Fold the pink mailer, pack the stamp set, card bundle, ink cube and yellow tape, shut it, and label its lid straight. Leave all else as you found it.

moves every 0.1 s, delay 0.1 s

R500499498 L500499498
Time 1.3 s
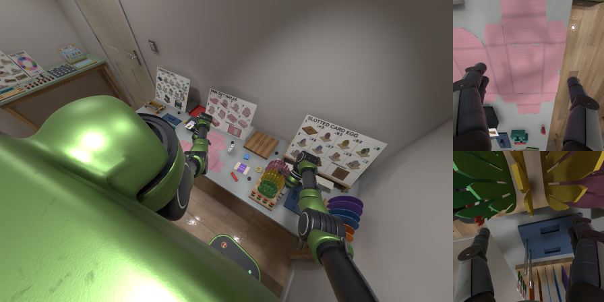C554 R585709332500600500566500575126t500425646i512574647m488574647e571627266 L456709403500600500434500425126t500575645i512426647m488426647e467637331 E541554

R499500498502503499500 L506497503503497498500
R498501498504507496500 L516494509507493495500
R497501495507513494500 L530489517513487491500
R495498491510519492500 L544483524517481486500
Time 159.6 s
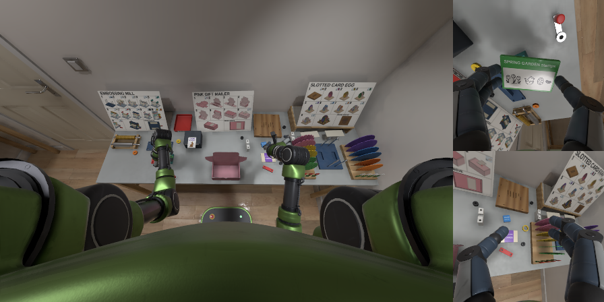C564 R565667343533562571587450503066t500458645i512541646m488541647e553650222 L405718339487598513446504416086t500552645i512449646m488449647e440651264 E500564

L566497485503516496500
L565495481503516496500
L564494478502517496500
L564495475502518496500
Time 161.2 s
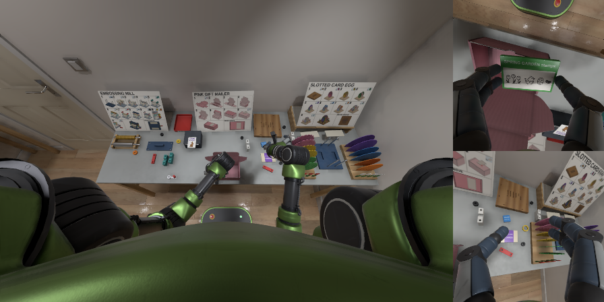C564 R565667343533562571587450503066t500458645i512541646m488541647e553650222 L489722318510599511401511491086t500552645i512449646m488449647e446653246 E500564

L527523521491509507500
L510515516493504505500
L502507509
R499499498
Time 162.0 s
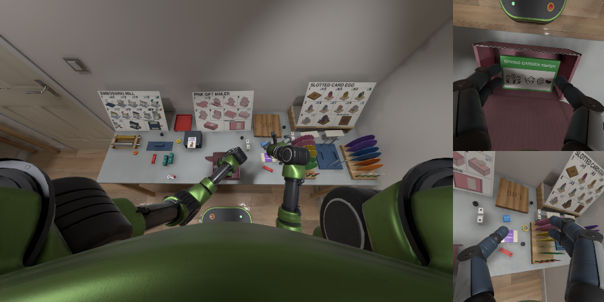C564 R565667343533562571587450503066t500458645i512541646m488541647e553650222 L498729325503600500400503501086t500552645i512449646m488449647e460650262 E500564

hold
L499500500
hold
hold
hold
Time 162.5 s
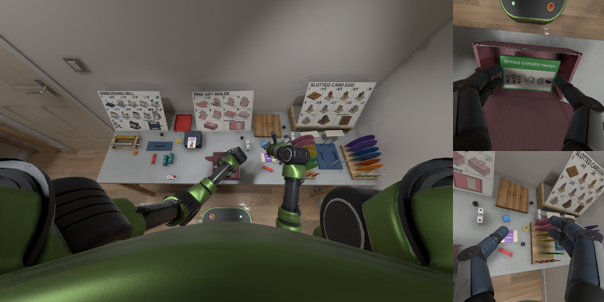C564 R565667343533562571587450503066t500458645i512541646m488541647e552650222 L498729325503600500400503501086t500552645i512449646m488449647e459650261 E500564

L501501502
L502503505
L503505507
L503507508
L501514505
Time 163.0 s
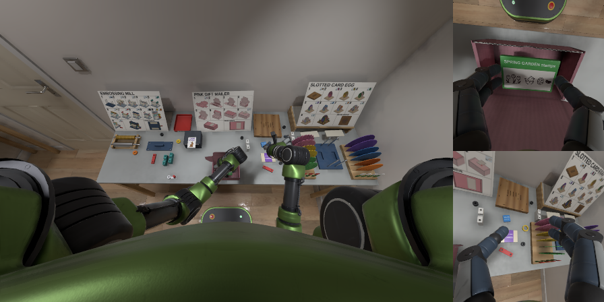C564 R565667343533562571587450503066t500458645i512541646m488541647e552650222 L498730326503600500400503501086t500552645i512449646m488449647e461650263 E500564

L501520504
L501526502
L501528501
L501528500
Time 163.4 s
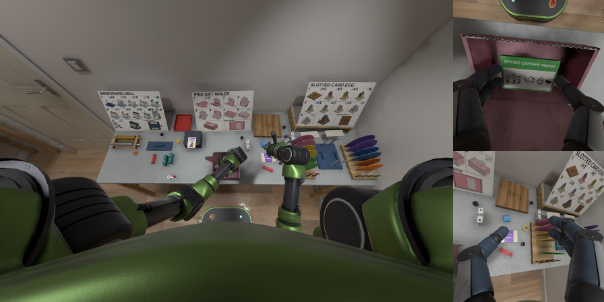C564 R565667343533562571587450503066t500458645i512541646m488541647e552650222 L499736328502600500400502501086t500552645i512449646m488449647e463649266 E500564

L500525499
L500519499
L499513498
hold
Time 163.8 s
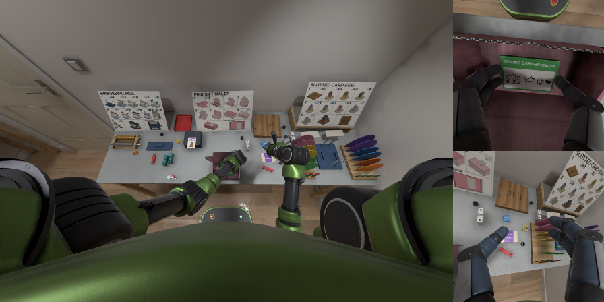C564 R565667343533562571587450503066t500458645i512541646m488541647e552650222 L499745328502600500400502501086t500552645i512449646m488449647e467647270 E500564

hold
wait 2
Lt500498500i500502500m500502500
Lt500499500i500500501m500500501
Lt500501500i500498500m500498500
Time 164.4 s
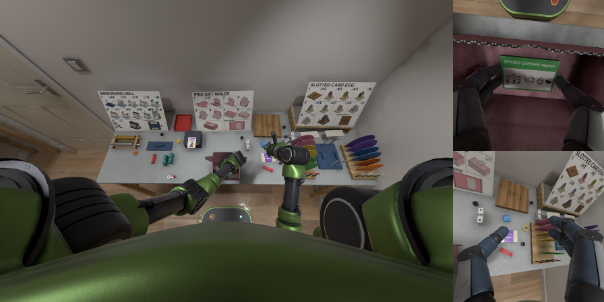C564 R565667343533562571587450503066t500458645i512541646m488541647e552650222 L499746328503600500400503501086t500552645i512449646m488449647e467646271 E500564

Lt500503500i500497500m500497500
Lt500504500i500496500m500496500
Lt500506500i500495500m500495500
hold
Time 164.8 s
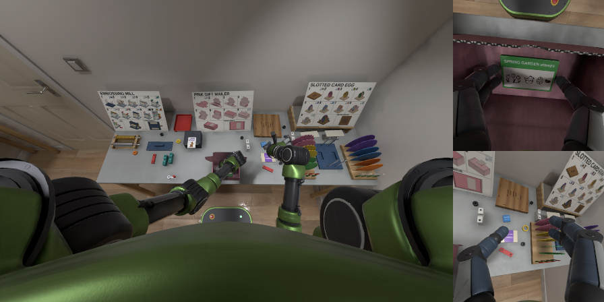C564 R565667343533562571587450503066t500458645i512541646m488541647e552650222 L499746328503600500400503501092t500555645i512446647m488446647e467646271 E500564

hold
L500496499
L500489499
L500481499
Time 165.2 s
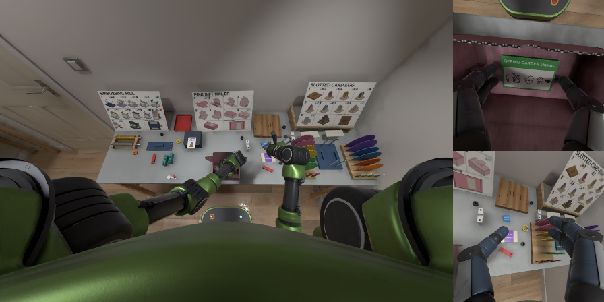C564 R565667343533562571587450503066t500458645i512541646m488541647e552650222 L499746328503600500400503501100t500559645i512442647m488442647e467646271 E500564

L500475500
L499471499
L500469500
L500467496
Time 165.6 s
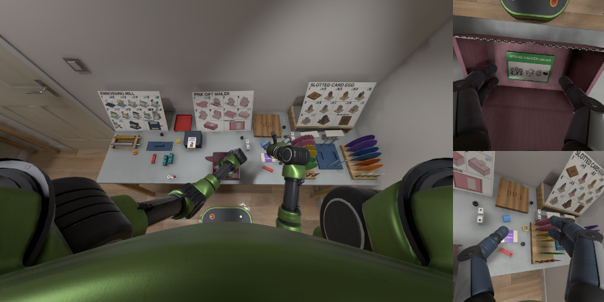C564 R565667343533562571587450503066t500458645i512541646m488541647e552650222 L499738328503600500400503501100t500559645i512442647m488442647e464648268 E500564

L499464489
L499469486
L498479488
hold
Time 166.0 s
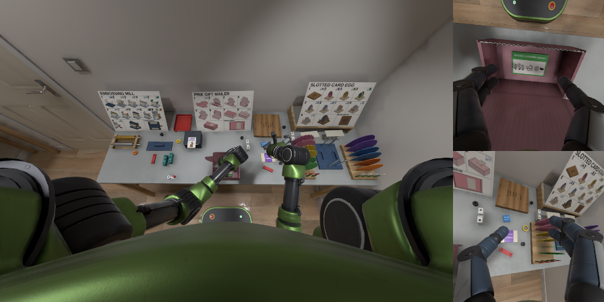C564 R565668343533562571587450503066t500458645i512541646m488541647e552650222 L499727325503600500400503501100t500559645i512442647m488442647e461650263 E500564

hold
hold
L500500500
R500500500501499499500t500496500i500504500m500504500 L500499498
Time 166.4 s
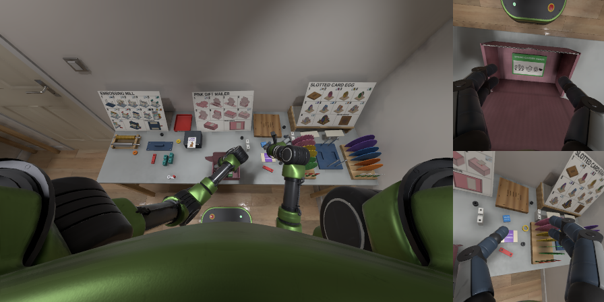C564 R565668343533562571587450503066t500458645i512541646m488541647e552650222 L499726325503600500400503501100t500559645i512442647m488442647e460650261 E500564

R501502504501495494500t500488500i500512500m500513500 L500492489501501500500
R504506511501491488500t500480500i500520500m500521500 L501483479503501498500
R506510519501484481500t500476500i500523500m500521500 L504472479510502492500
R508514525500479475500i500517500m500517500 L506464486518503485500
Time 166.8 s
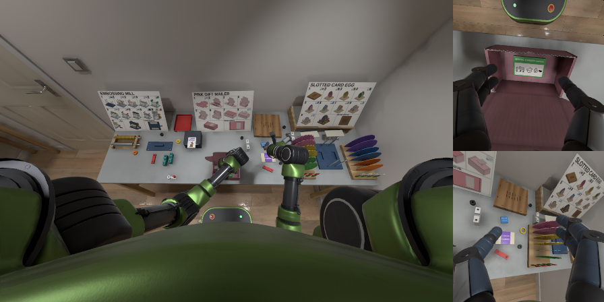C564 R566669345533559574582444508096t500443646i512556647m488556647e552650223 L499723321504600502400504502100t500559645i512442647m488442647e458651259 E500564

R506516528499475472500m500510499 L503464498521501482500
R503517527498473471500 L497469506520499483500
R501519526497472471500i500501500 L493473511518497484500
R499521525496472472500 L489474513517496485500
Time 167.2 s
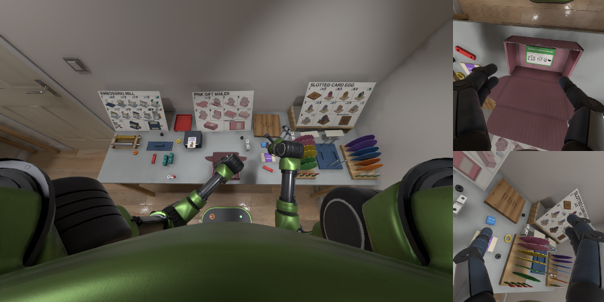C564 R568674355528550582556422528123t500429645i512569647m488569646e554652230 L501712321521595523402521505100t500559645i512442647m488442647e447653247 E500564

R498523522494471473500 L482466521519491484500
R498523519493471474500 L472459530520486483500
R497524516492470475500 L461458536517481484500
R496524514491470475500 L452463538513477486500
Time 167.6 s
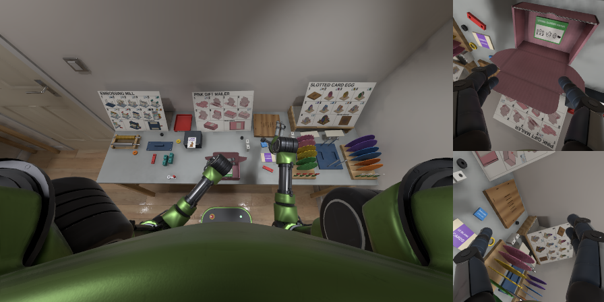C564 R568682363515548586518413546123t500429645i512570647m488570646e554653237 L495701329534583545407538501100t500559645i512442647m488442647e439653238 E500564

R495525513490470476500 L446470539508475489500
R495527511488470477500 L442475540505474491500
R496528508487470478500 L438480537503474493500
R497528505486470478500 L434485533501474494500
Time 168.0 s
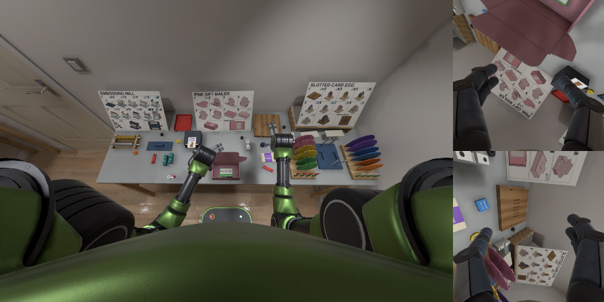C564 R566691367499556583477419555123t500429645i512570647m488570646e555653244 L477690343530574561416550481100t500559645i512442647m488442647e440652234 E500564

R498529502485469479500 L432489528500474494500
R500529499484469479500 L432490525500475494500
R501530497483470480500 L439491519500478495500
R503529495482470481500 L449492514500483496500
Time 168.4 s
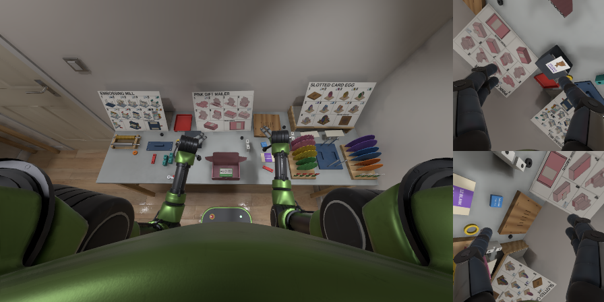C564 R565701368488571570440439552123t500429645i512570647m488570646e556653251 L455687353517572568429556458100t500559645i512442647m488442647e444653238 E500564

R504528493481470482500 L467494507500489498500
R507527490479471483500 L483497503
R510525488479471483500
R512523486478471483500
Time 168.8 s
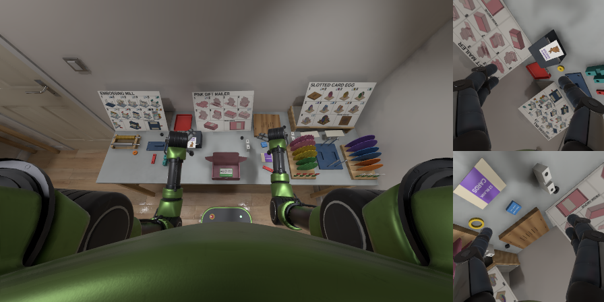C564 R567711365484587547415464537123t500429645i512570647m488570646e556652258 L444685355511571569436558450100t500559645i512442647m488442647e445653241 E500564

R514522486477472484500
R514521486476472484500
R515527486476474486500
R515533487478476487500
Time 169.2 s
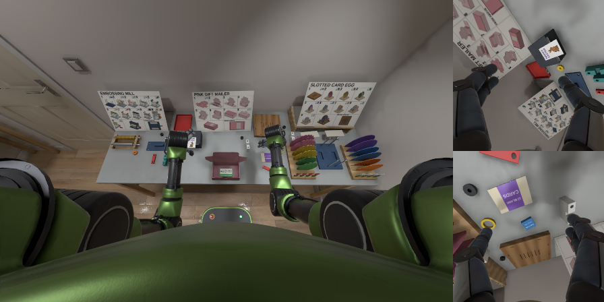C564 R571719360490598518402487513123t500429645i512570647m488570646e556651266 L444685356510571569436558450100t500559645i512442647m488442647e445653241 E500564

R511539490484484491500
R506539493
R502528495497497498500
R500515497
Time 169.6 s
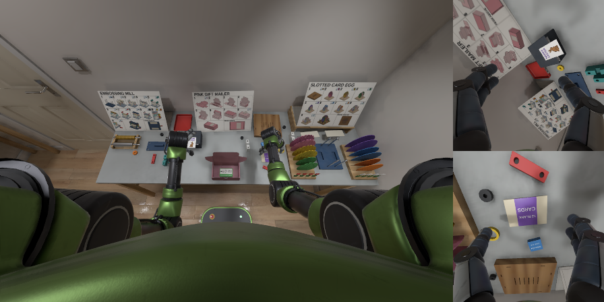C564 R575731356498600499400498497123t500429645i512570647m488570646e556648273 L444685355510571569436558450100t500559645i512442647m488442647e445653241 E500564

hold
hold
hold
hold
R503516502
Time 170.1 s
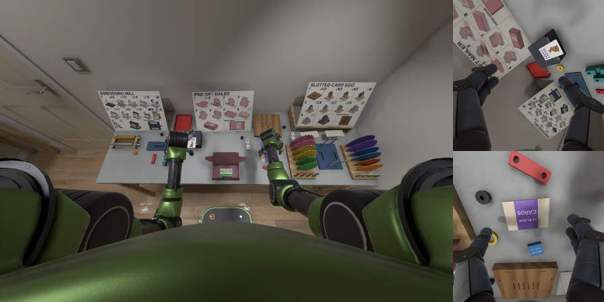C564 R575734356498600500400498496123t500429645i512570647m488570646e556648275 L444685355510571569436558450100t500559645i512442647m488442647e445653241 E500564

R506532504
R505538503
R502534501
R500524499
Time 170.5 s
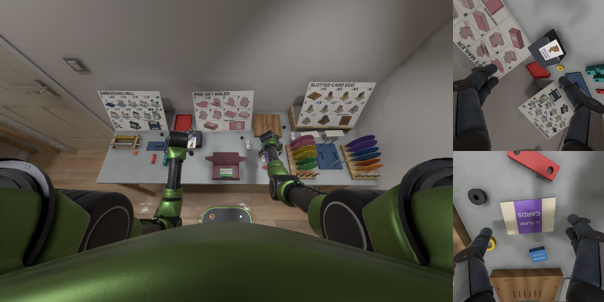C564 R576741357498600499400498497123t500429645i512570647m488570646e557646280 L444685356510571569436558450100t500559645i512442647m488442647e445653241 E500564

R499516498
R500508497
hold
R500503498500500501500
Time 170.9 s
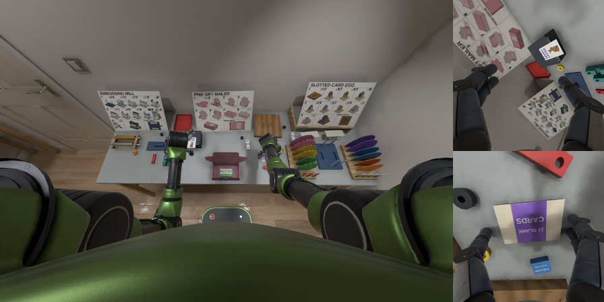C564 R576748357499600500400499497124t500429645i512570647m488570646e557644285 L444685355510571569436558450100t500559645i512442647m488442647e445653241 E500564

R500503498t500505500i500496500m500495500
Rt500513500i500488500m500487500
Rm500487500
Rt500515501i500487500m500486500
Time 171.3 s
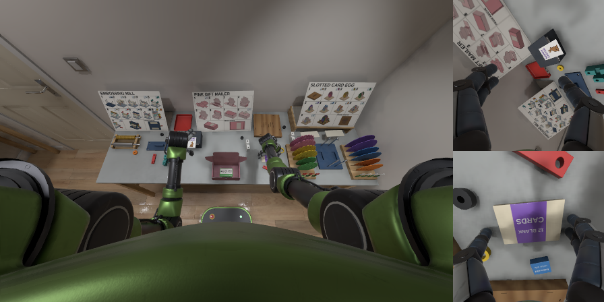C564 R577748358499600500400499497119t500431644i512567646m488566646e557644286 L444685356510571569436558450100t500559645i512442647m488442647e445653242 E500564

Rt500508501i500489500m500493500
Rt500508501i500494500m500493501
Rt500508501i500494501
hold
Rt500506502
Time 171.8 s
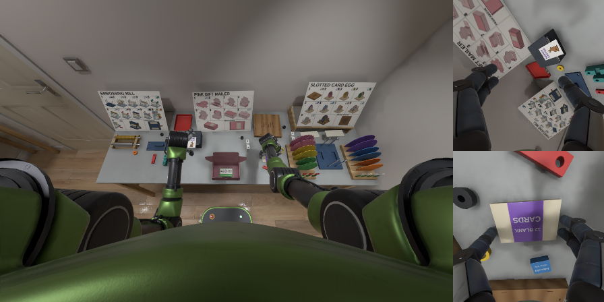C564 R577748358498600500400498497099t500440644i512556646m488556646e557644286 L444685356510571569436558450100t500559645i512442647m488442647e445653242 E500564

R500501497t500508502i500494501m500494501
R499497497
R499491497
R499482497
R499468498
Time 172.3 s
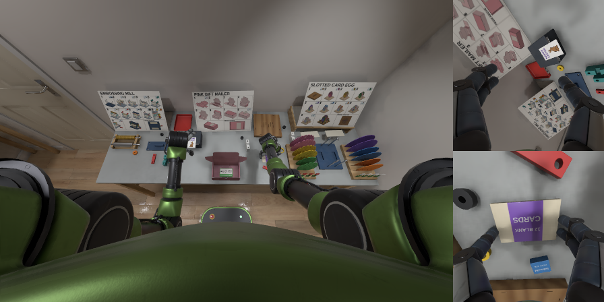C564 R576747357498600500400498497096t500441645i512555646m488554646e557644284 L444685356510571569436558450100t500559645i512442647m488442647e445653241 E500564

R500454498
R500454499
R500468499
hold
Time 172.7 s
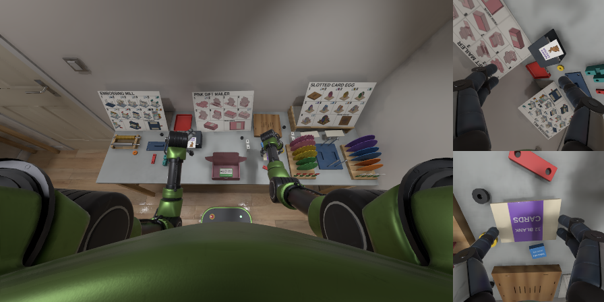C564 R576735357498600500400498497096t500442645i512555646m488554646e557648276 L444685355510571569436558450100t500559645i512442647m488442647e445653241 E500564

hold
R500498499
hold
hold
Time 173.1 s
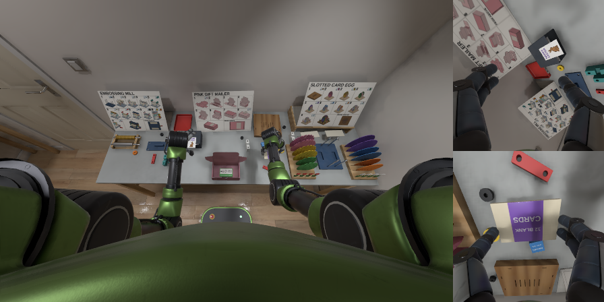C564 R576731357498600500400498497096t500442645i512555646m488554646e557648275 L444685355510571569436558450100t500559645i512442647m488442647e445653241 E500564

R499487499
R499474498500499500500
R497460493500496500500
R492455484500493501500
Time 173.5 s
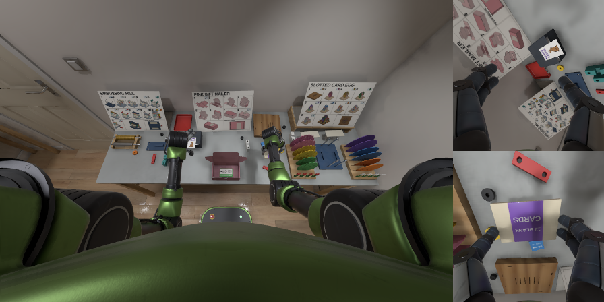C564 R576728357498600500400498496096t500442645i512555646m488554646e556648273 L444685355510571569436558450100t500559645i512442647m488442647e445653241 E500564

R481466470500491502500
R469484458501492504500
R461500450502495505500
R458508447503498506500
